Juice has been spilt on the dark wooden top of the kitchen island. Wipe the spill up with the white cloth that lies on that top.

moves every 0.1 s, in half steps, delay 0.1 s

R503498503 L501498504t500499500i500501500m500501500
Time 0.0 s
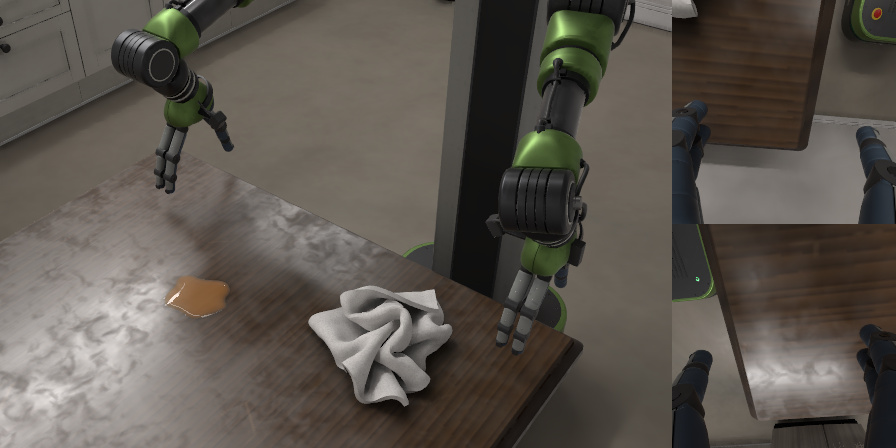C538 R438687528500600500438500422126t500425646i512574647m488574647e477601578 L564687438500600500562500578126t500575645i512426647m488426647e582602501

R501498502497500503500 L500498503494500502500t500491500i500509500m500509500
R497498497492500506500 L497498500484500505500t500488500i500512500m500512500
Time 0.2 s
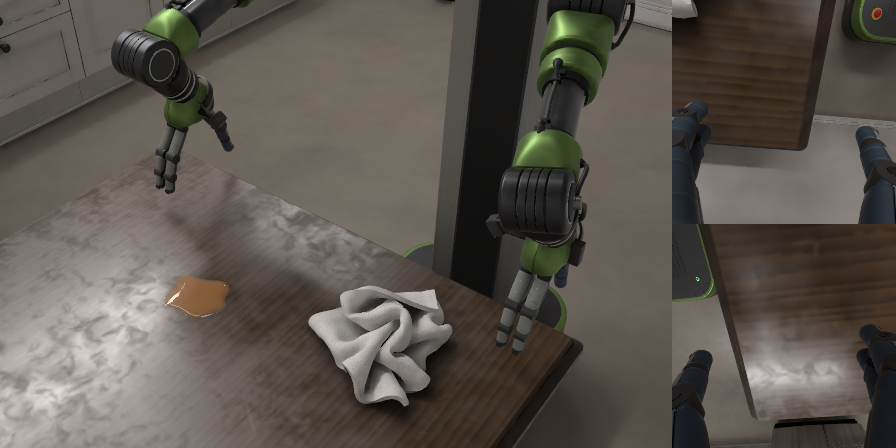C538 R438687528500600500438500422126t500425646i512574647m488574647e477601578 L564688438500600500562500578126t500574646i512427647m488427647e582602501

R496498498488500510500 L494492499472498513500t500489500i500511500m500511500
R498498501485500513500 L494484502464494516500t500489500i500511500m500511500
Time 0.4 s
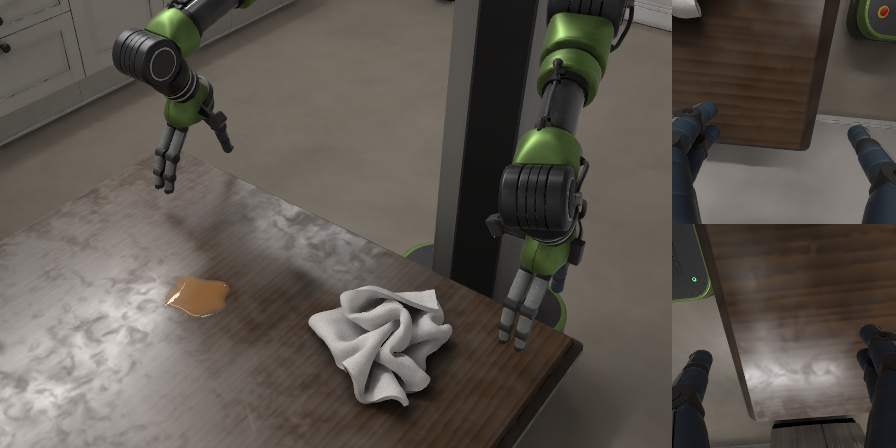C538 R437687527498600498438497422126t500425646i512574647m488574647e478602579 L563688437499600496562504578112t500565646i512436647m488436647e583604502

R502496506483500514500 L492472506461488522500t500497500i500502500m500502500
R505496509481500515500 L488462507461482524500t500488501i500509501m500509501
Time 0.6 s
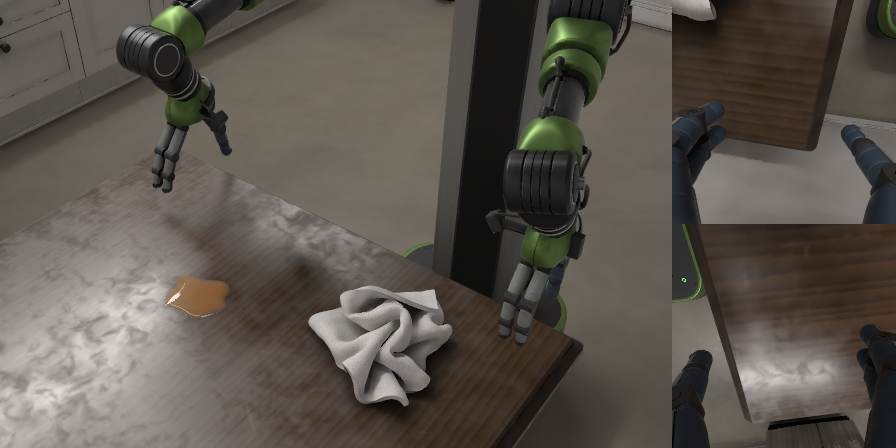C538 R437687527495600494438492422126t500425646i512574647m488574647e480605582 L563686437494599485560515578100t500560646i512442647m488442647e585610509

R506494508480500516500 L482456507463480528500t500498500i500499500m500499500
R506494508479500515500 L479450506466478528500t500491501i500508501m500508501
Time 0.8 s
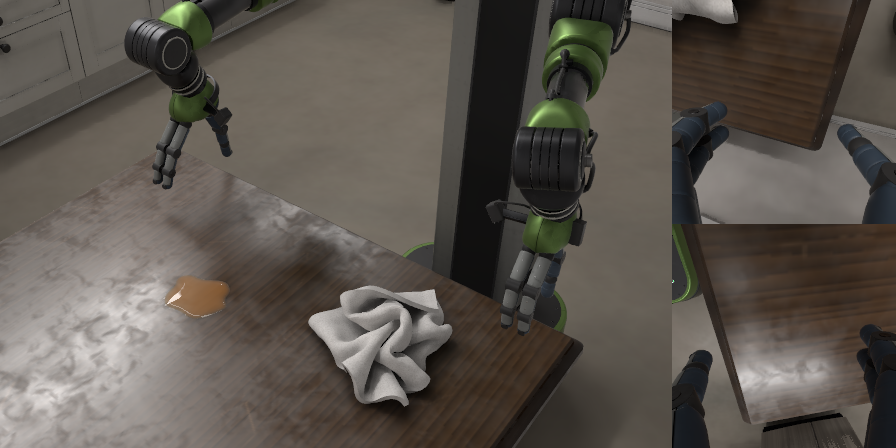C538 R437687527491599489438485423126t500425646i512574647m488574647e483609586 L562683437488596474555528579094t500555646i512444647m488444647e588615517

R506494508479500515500 L477448503470476530500t500501499i500501499m500501499
R506492511481500515500 L474444503474474532500t500494500i500505500m500505500
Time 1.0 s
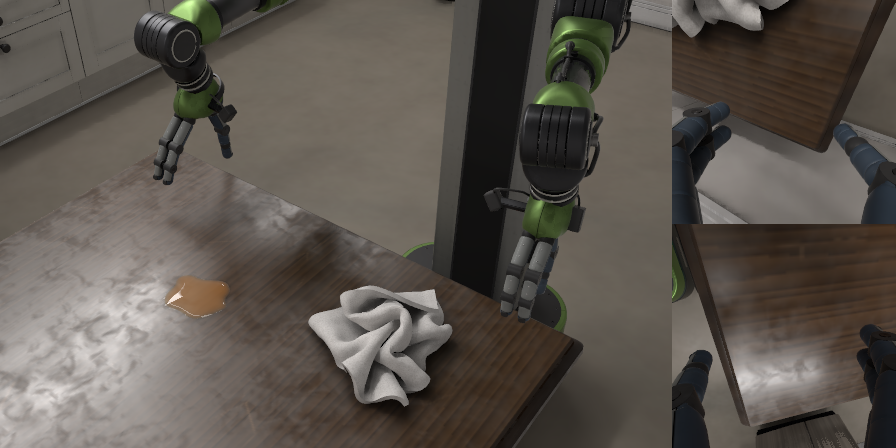C538 R437686528486598483439478424126t500425646i512574647m488574647e487613590 L560679437483592464547539579089t500553647i512446648m488446648e591619523

R510490515480500516500 L471442503477472535500t500484499i500511500m500511500
R515488519480500516500 L467440504479472535500t500503499i500498499m500498499
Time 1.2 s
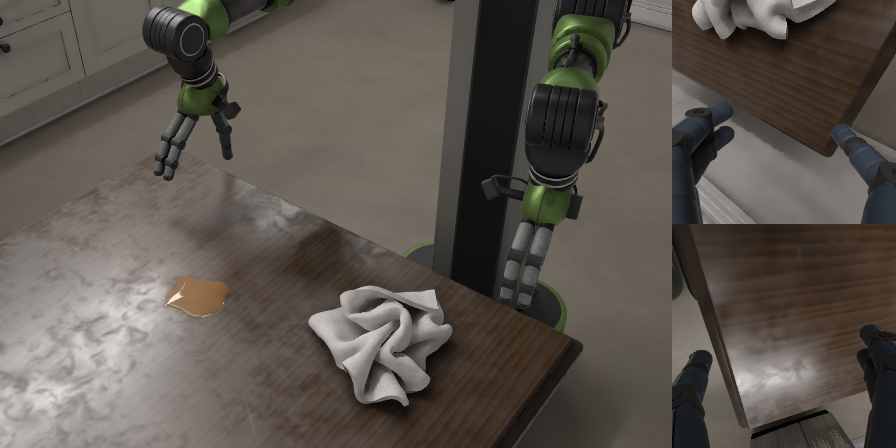C538 R438686528482596478440471425126t500425646i512574647m488574647e490616594 L557675437478587456537549579085t500551646i512448647m488448647e593621528

R523486528481500515500 L464438503484470537500i500496499m500496499
R532482539483500514500 L461438503486470537500
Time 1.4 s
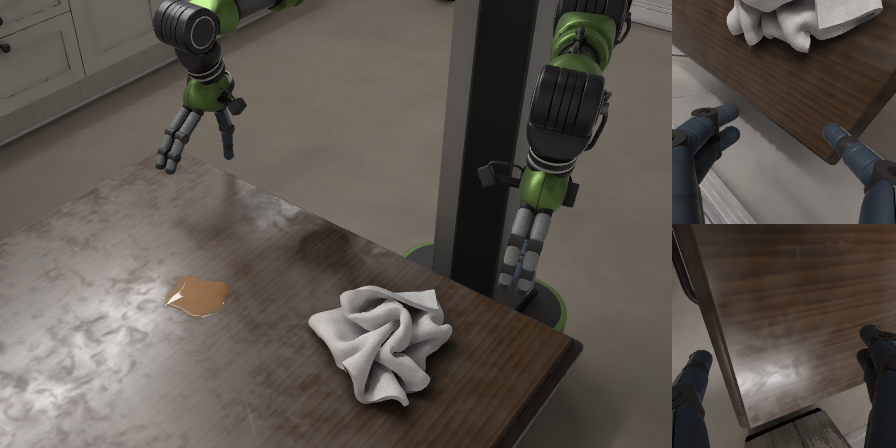C538 R439685529478593472442464427126t500425646i512574647m488574647e494619599 L555670437474582449526557578079t500547646i512451647m488451647e594623532

R538482549485500513500 L460438502490470539500
R543484555488500510500 L457438501492472540500
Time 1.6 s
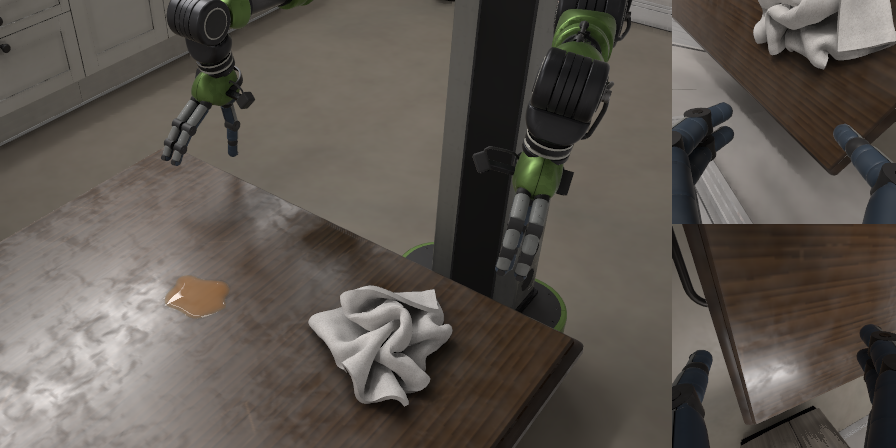C538 R441683532474591468443459429126t500425646i512574647m488574647e498622604 L551665437470577444513561578090t500554645i512447646m488447646e595624534

R544488557491500508500 L454440501496472542500
R544490557494500505500 L452440501500472541500
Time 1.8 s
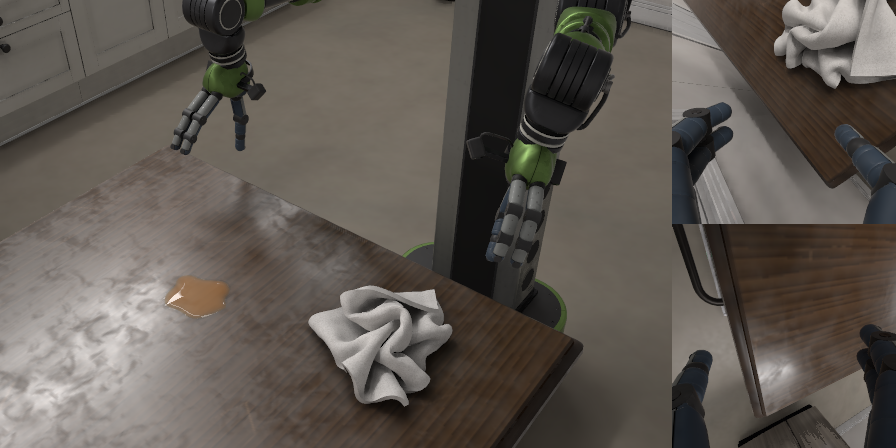C538 R445682537472589465445455430126t500425646i512574647m488574647e503625611 L548660437466572440499564577091t500555645i512446646m488446646e596624536

R546494556495500504500 L449440498503474542500
R546496556 L448442499507474541500
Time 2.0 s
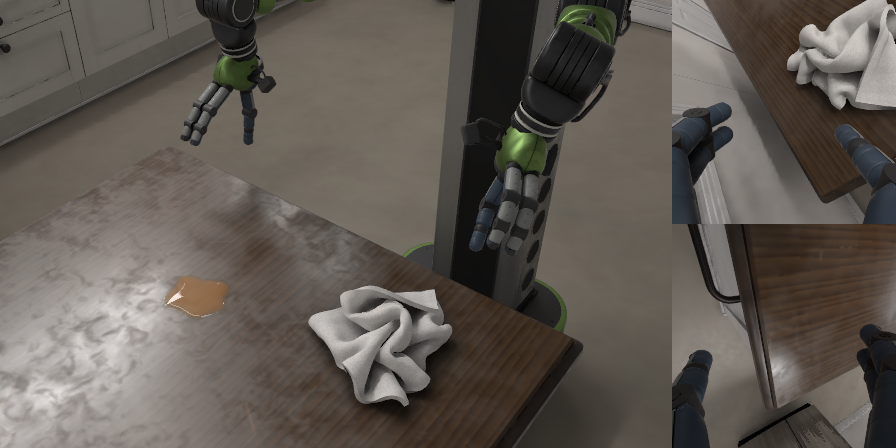C538 R449681542470588463445452431126t500425646i512574647m488574647e510627619 L542654436463568436483562576091t500555645i512446646m488446646e596625537

R547498557497500503500 L446444497511476542500
R545498559 L445446499514476543500
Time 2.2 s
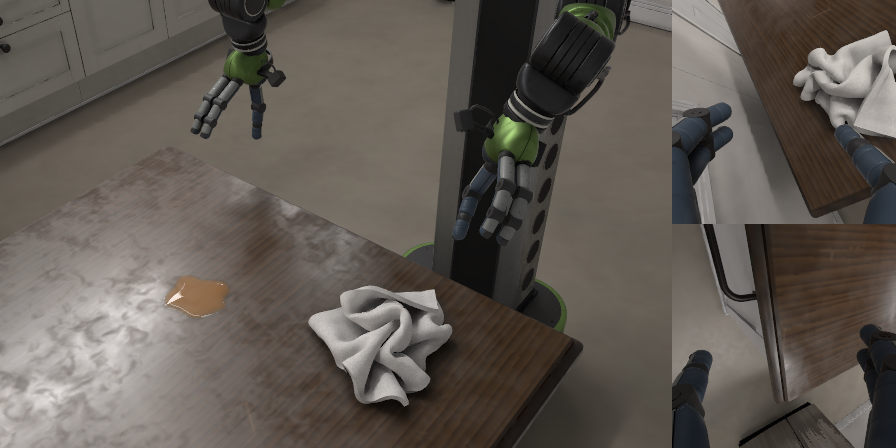C538 R452681546470588462446452431126t500425646i512574647m488574647e512627621 L539650436460565435473559576091t500555645i512446646m488446646e596625537

R545498559 L443446497516478541500
R544500557 L442446498520480540500
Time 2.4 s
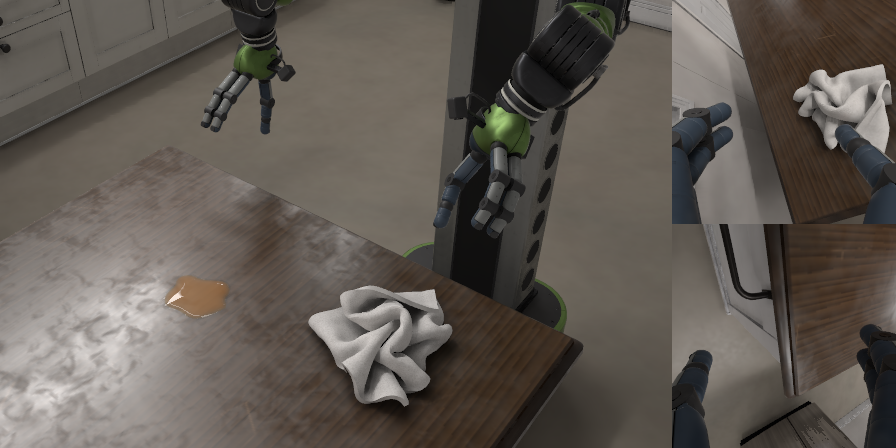C538 R455681550469587462446451432126t500425646i512574647m488574647e516628626 L534646436457563435461552576091t500555645i512446646m488446646e595624536

R544500557502500499500 L441448497522482539500
R544502557 L439452498526482538500
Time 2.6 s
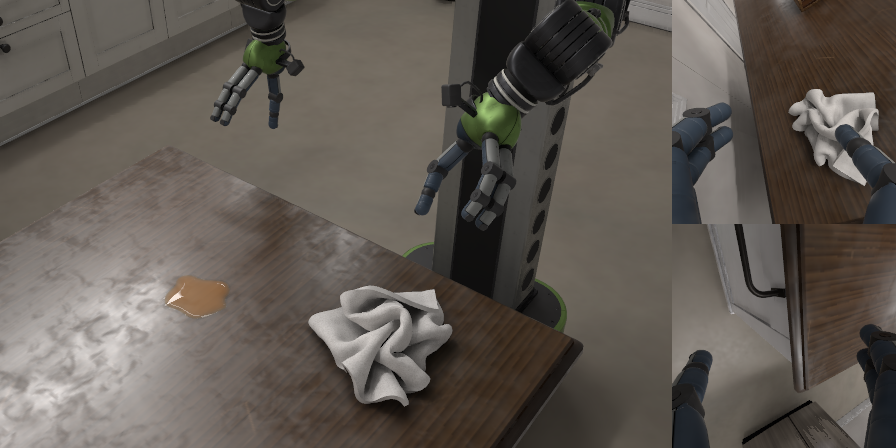C538 R460681556469587462446451432126t500425646i512574647m488574647e521628633 L528641435453562437450540576091t500555645i512446646m488446646e594624534

R544502557503500497500 L438454497528484537500
R547504557 L439456498532484536500
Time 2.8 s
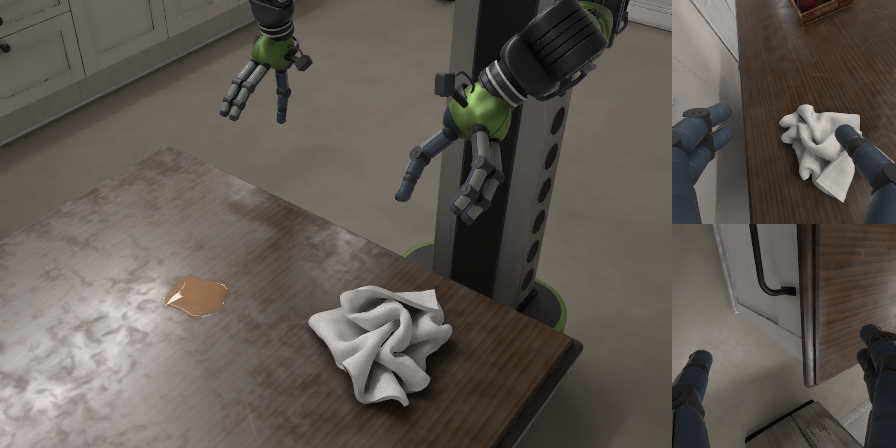C538 R463681560470588462446452431126t500425646i512574647m488574647e524628637 L523637435450561439442529576091t500555645i512446646m488446646e593623532

R543504553503500497500 L443460497529488533500
R538504546 L452466498527490527500
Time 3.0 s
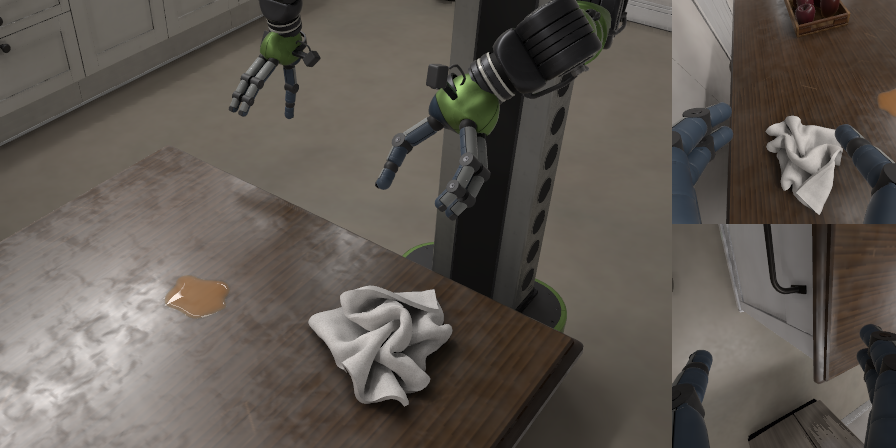C538 R467682565470588463445452431126t500425646i512574647m488574647e528627641 L518634434447562442437516576091t500555645i512446646m488446646e591622529

R525502534 L466476499518494519500
R514500520502500499500 L480486501512496511500
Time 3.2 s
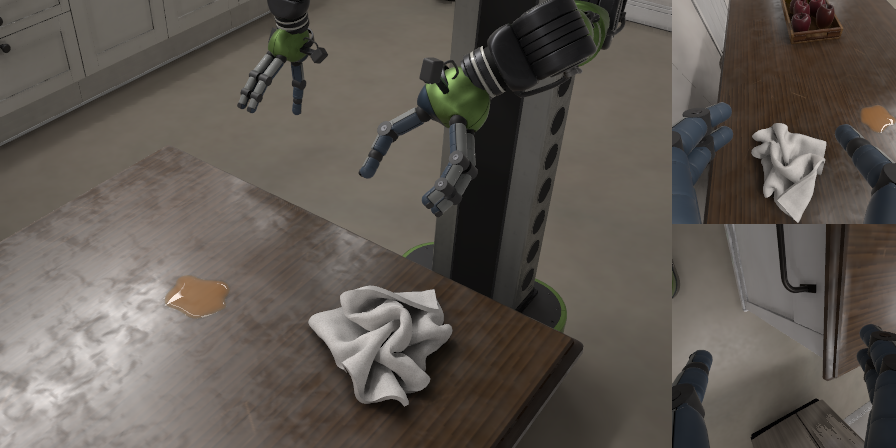C538 R469682567470588463445453431126t500425646i512574647m488574647e529627643 L515632434444562444435509575091t500555645i512446646m488446646e591621528

hold
hold
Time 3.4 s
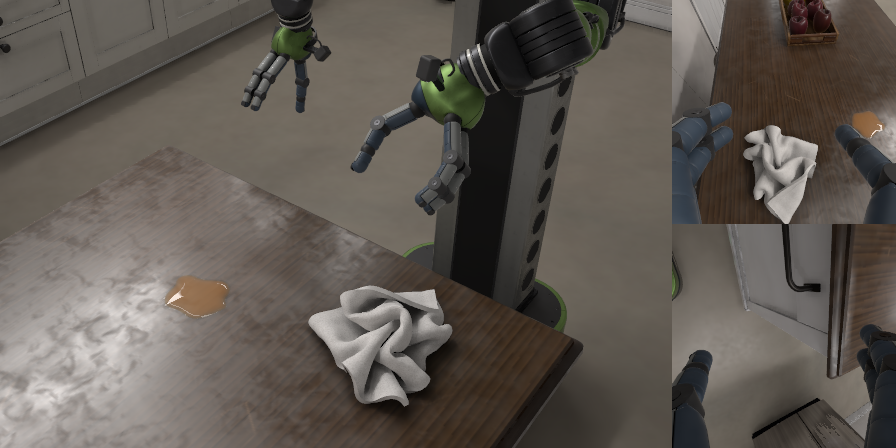C538 R470682569471589464445454431126t500425646i512574647m488574647e530626645 L513631434443562446433504575091t500555645i512446646m488446646e590620527

hold
hold
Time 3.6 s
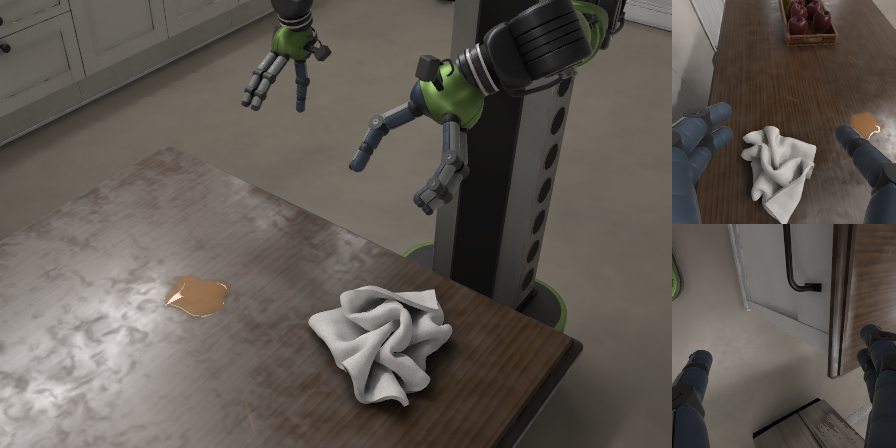C538 R470682569471589464445454431126t500425646i512574647m488574647e530626645 L513631434443562446433504575091t500555645i512446646m488446646e590620527

hold
hold
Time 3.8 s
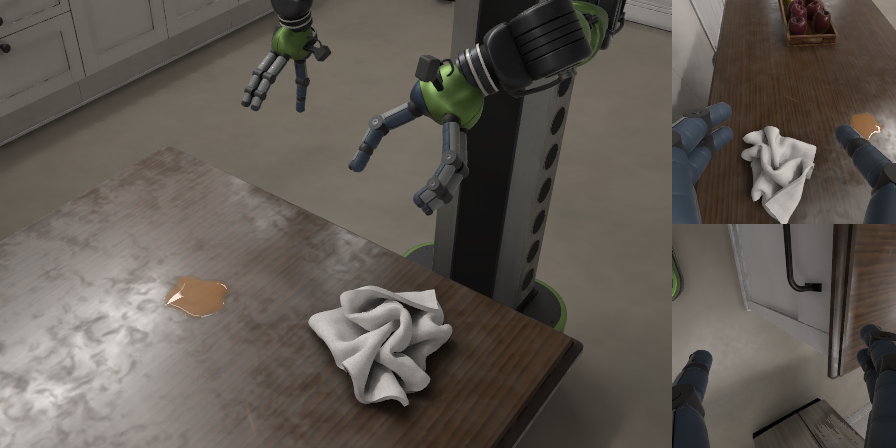C538 R470682569471589464445454431126t500425646i512574647m488574647e530626645 L513631434443562446433504575091t500555645i512446646m488446646e590620527

R503498503 L503496503
L504496505
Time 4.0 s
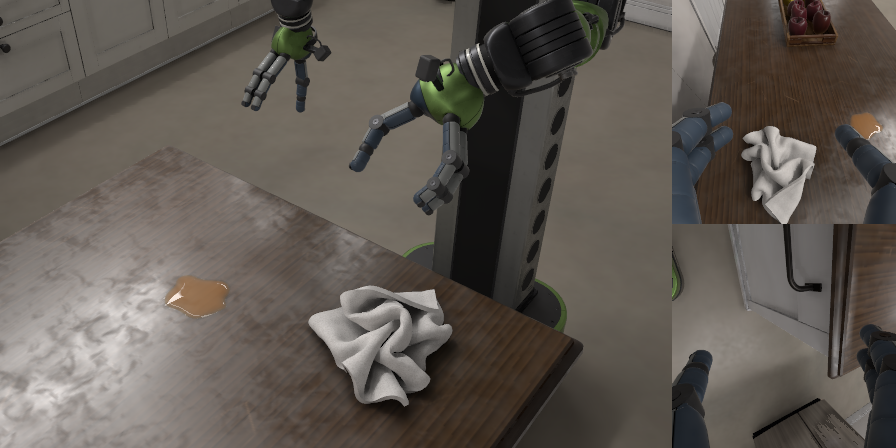C538 R470682569471589464445454431126t500425646i512574647m488574647e530626645 L513631434443562446433504575091t500555645i512446646m488446646e590620527

hold
hold
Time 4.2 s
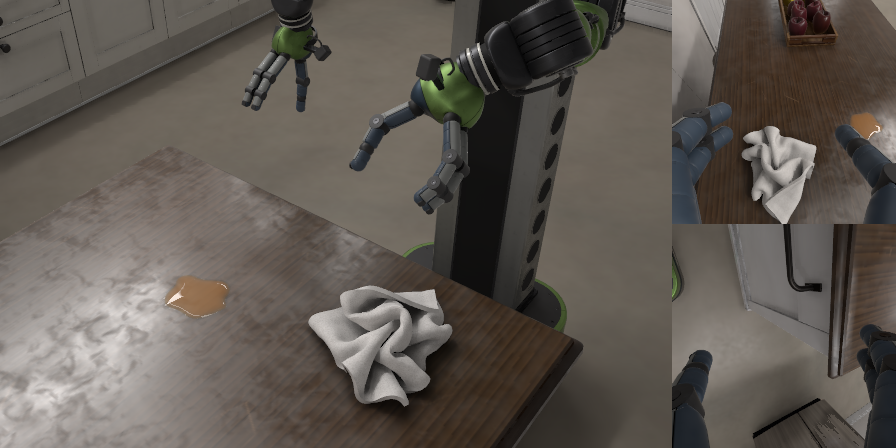C538 R470682569471589464445454431126t500425646i512574647m488574647e530626645 L513631434443562446433504575091t500555645i512446646m488446646e590621527

hold
hold
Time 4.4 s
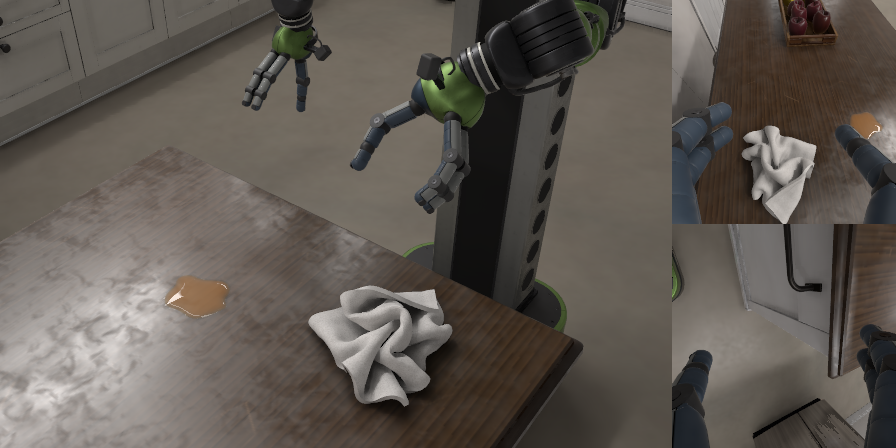C538 R470682569471589464445454431126t500425646i512574647m488574647e530626645 L514631434443562446433504575091t500555645i512446646m488446646e590621527

R501502502 L501502502
R501510502e499512498 L501510502e499510498
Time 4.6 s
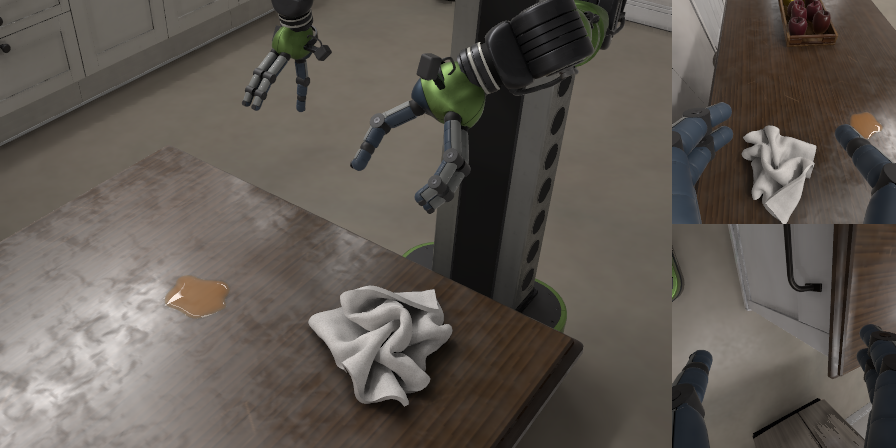C538 R470682569471589464445454431126t500425646i512574647m488574647e530626645 L514631434443562446433504575091t500555645i512446646m488446646e590621527

R501524502e499526498 L500522503e499524498
R501540502e499542498 L500538503e499540498
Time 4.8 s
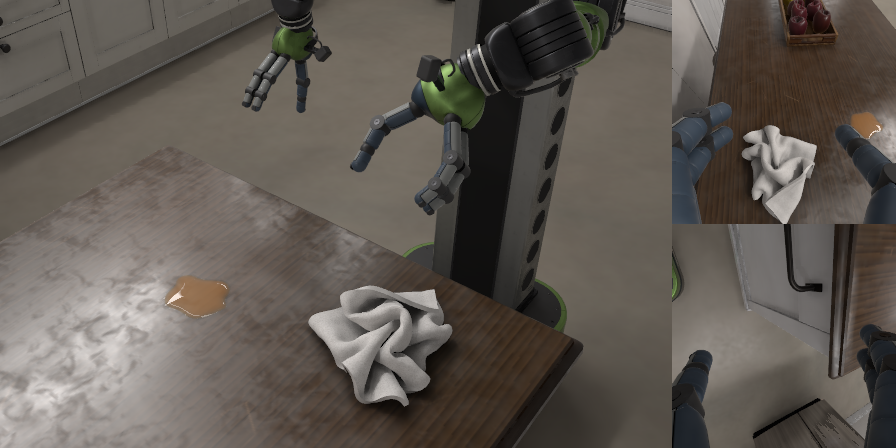C538 R470684569471589464445454431126t500425646i512574647m488574647e530627645 L514632434443562446433504575091t500555645i512446646m488446646e590622527

R501552502e499550498 L500550503e499550498
R500564503e499554498 L501564502e500554500
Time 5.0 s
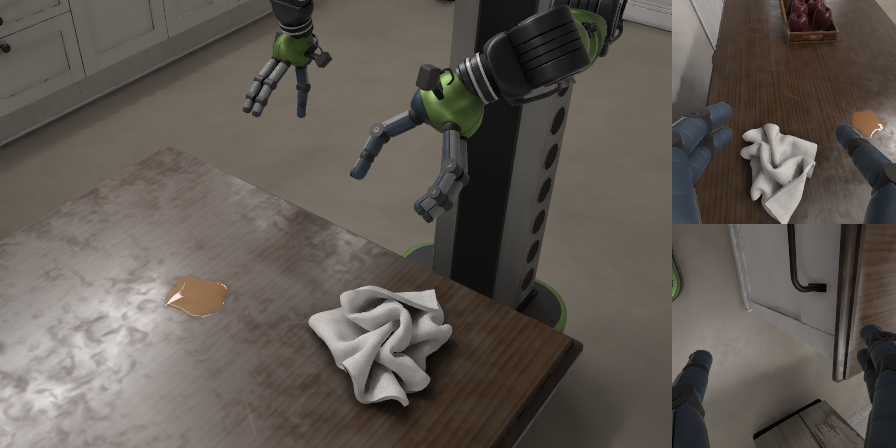C538 R470686569471589464445454431126t500425646i512574647m488574647e530629645 L514635435443562446433504575091t500555645i512446646m488446646e590624527

R500562503e499556498 L501562502e500556500
R500562503e499556498 L501562502e500556500
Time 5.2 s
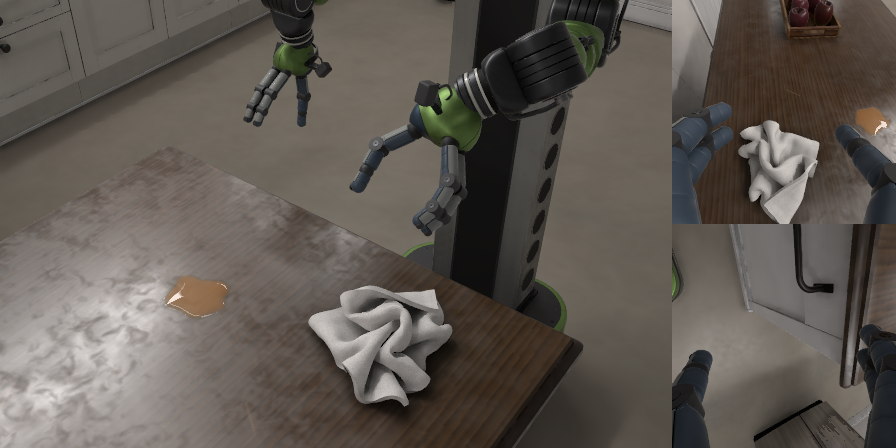C538 R470692569471589464445454431126t500425646i512574647m488574647e530633645 L513640434443562446433504575091t500555645i512446646m488446646e590628527

R501558502e499556498 L501556502e500556500
R501554502e499556498 L501552502e499554498
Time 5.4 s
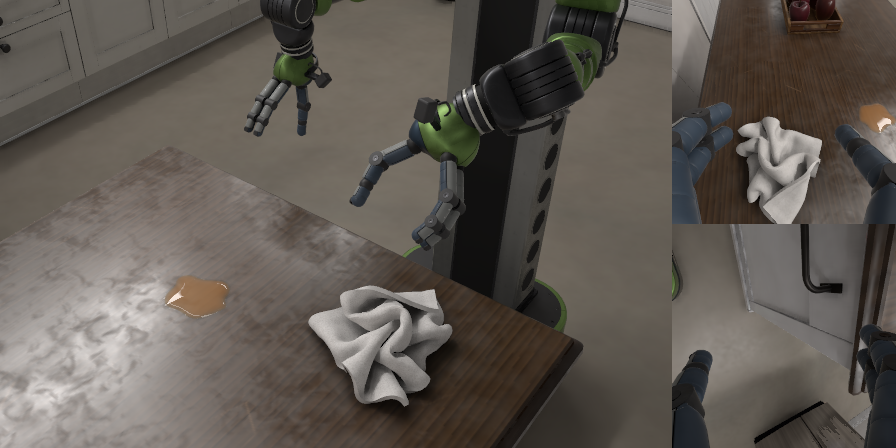C538 R470697569471589464445454431126t500425646i512574647m488574647e530638645 L513645434443562446433504575091t500555645i512446646m488446646e590633528

R501552502e499556498 L501552502e499554498
R501552502e499556498 L500552503e499554498
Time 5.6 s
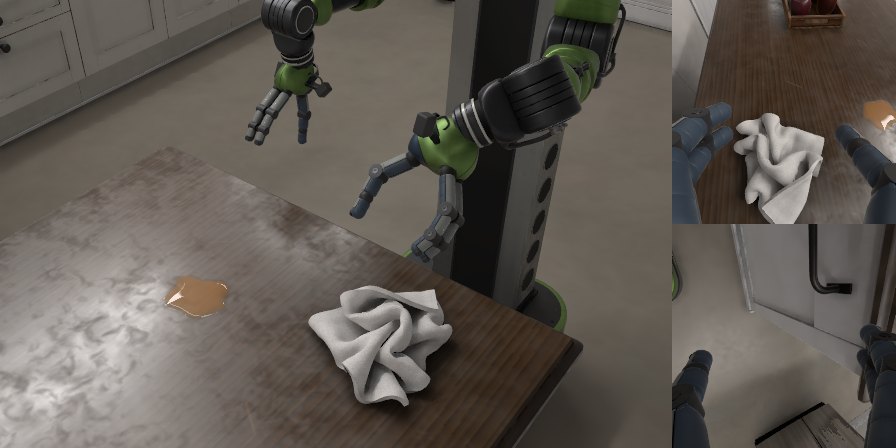C538 R470701569471589464445454431126t500425646i512574647m488574647e530643645 L514650434443562446433504575091t500555645i512446646m488446646e590637528

R501556502e499556498 L500554503e500556500
R501556502e499556498 L500554503e500556500
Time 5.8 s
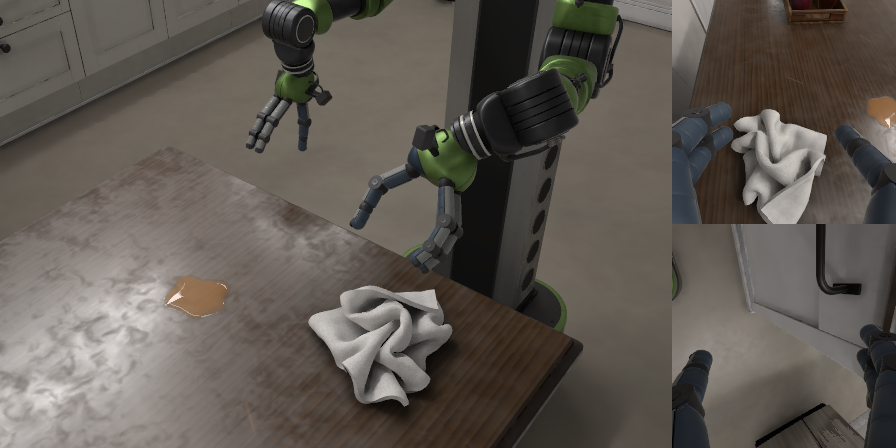C538 R470707569471589464445454431126t500425646i512574647m488574647e530649645 L513655434443562446433504575091t500555645i512446646m488446646e590644528

R501556502e499556498 L503554503e500556500
R501552502e499556498 L503552503e499556498
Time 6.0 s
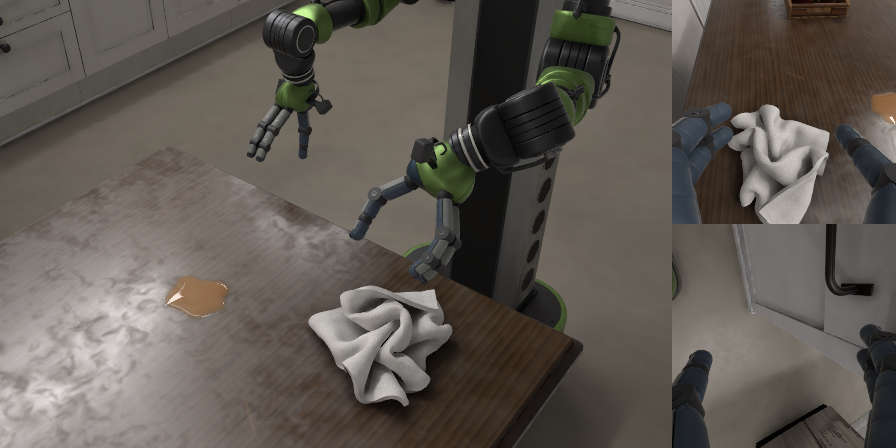C538 R470710569471589464445454431126t500425646i512574647m488574647e530652645 L513659434443562446433504575091t500555645i512446646m488446646e590646528

R501554502e499556498 L501554502e499556498
R501552502e499556498 L501552502e499556498
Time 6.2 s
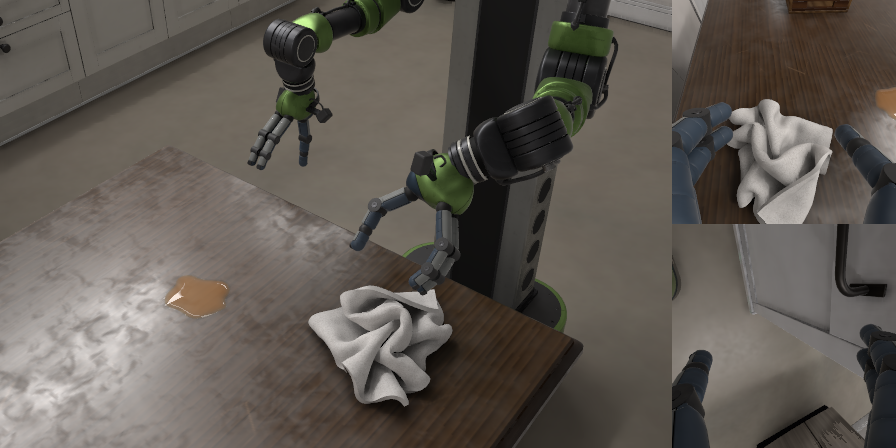C538 R470715569471589464445454431126t500425646i512574647m488574647e530656645 L514663435443562446433504575091t500555645i512446646m488446646e590651528

R501554502e499556498 L501554502e499556498
R500554503e499556498 L501552502e499556498
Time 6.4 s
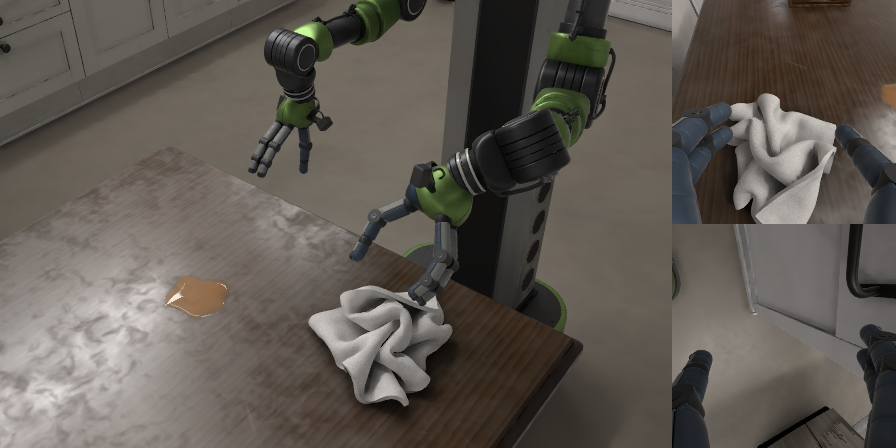C538 R470719569471589464445454431126t500425646i512574647m488574647e530661645 L514668434443562446433504575091t500555645i512446646m488446646e590655528

R500548503e499556498 L501548502e499554498
R500538503e499552498 L501536502e499550496
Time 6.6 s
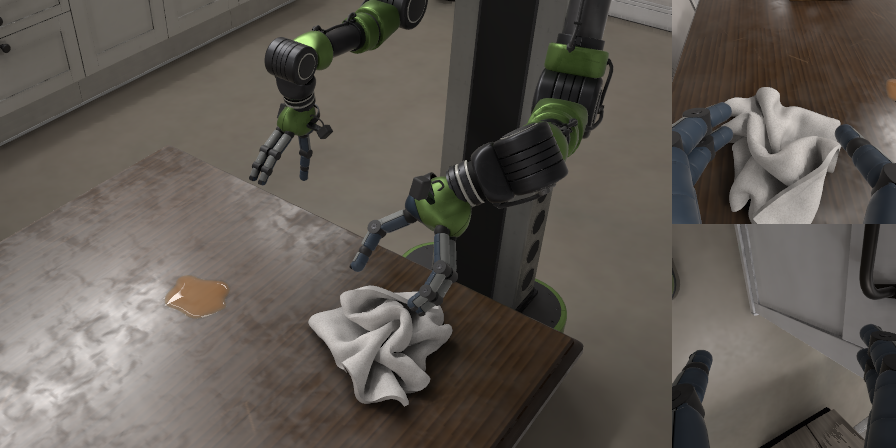C538 R470724569471589464445454431126t500425646i512574647m488574647e530665645 L514672434443562446433504575091t500555645i512446646m488446646e590660528

R501524502e499536498 L500522503e497534497
hold
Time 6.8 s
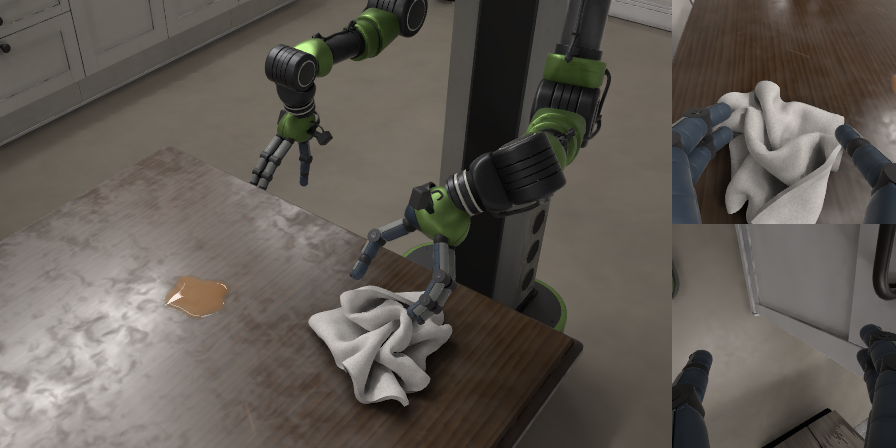C538 R470727569471589464445454431126t500425646i512574647m488574647e530670645 L514676434443562446433504575091t500555645i512446646m488446646e590664527

hold
L501500502
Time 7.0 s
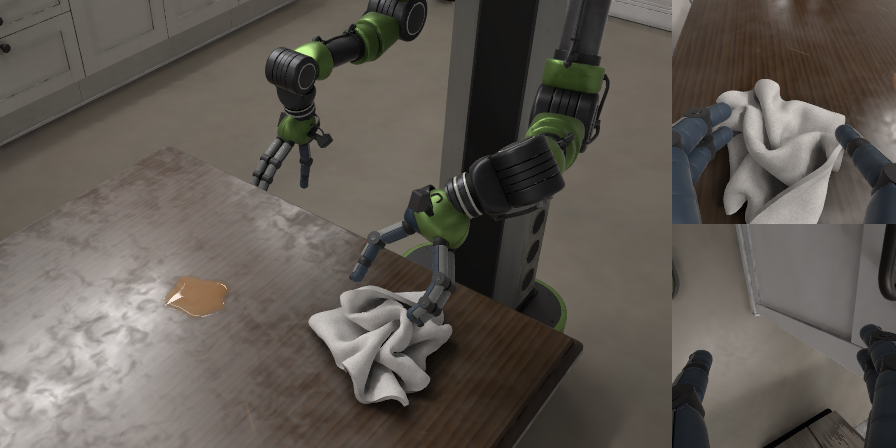C538 R470728569471589464445454431126t500425646i512574647m488574647e530672645 L513676435443562446433504575091t500555645i512446646m488446646e590666527

hold
hold
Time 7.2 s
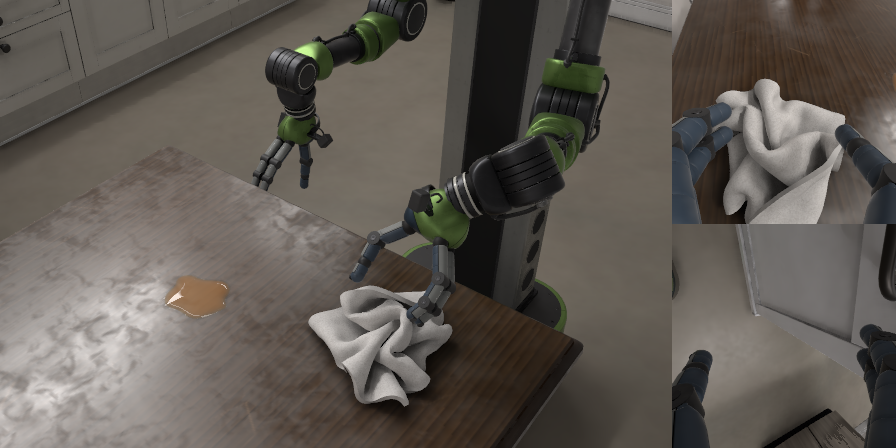C538 R470728569471589464445454431126t500425646i512574647m488574647e530672645 L513676435443562446433504575091t500555645i512446646m488446646e590666527

hold
L499512498
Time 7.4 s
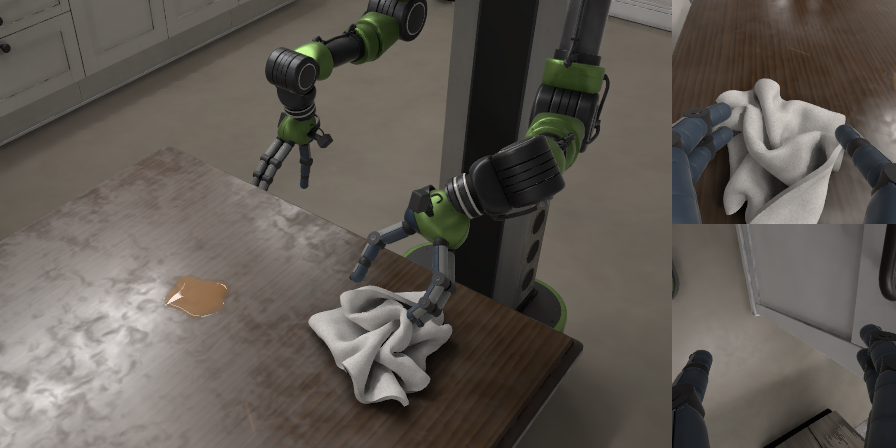C538 R470728569471589464445454431126t500425646i512574647m488574647e530672645 L514676434443562446433504575091t500555645i512446646m488446646e590666527

L496528495
L495554497
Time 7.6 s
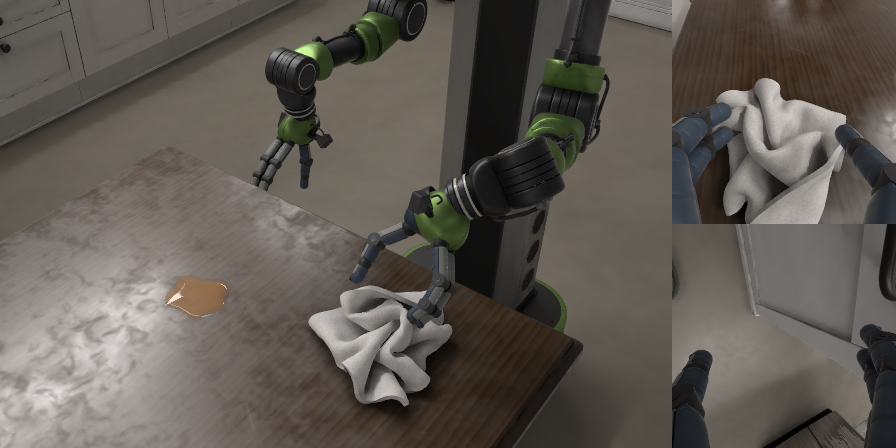C538 R470728569471589464445454431126t500425646i512574647m488574647e530672645 L513677434443562446433504575091t500555645i512446646m488446646e590666527

L495570497
L497572500
